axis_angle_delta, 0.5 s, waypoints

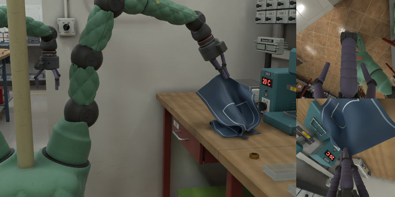R 133 -738 1070, 0 -53 -85, 0 85 -53, 4. L 493 -49 974, 0 0 -100, 0 -100 0, 102. Camera -1183 -184 1269, 96 -18 -21, -18 -98 1

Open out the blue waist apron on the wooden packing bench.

right position: 0.0 0.0 0.0; rotation: -0.72 -0.28 0.63 0.1; gripper: 0.0
left position: 0.0 0.0 0.0
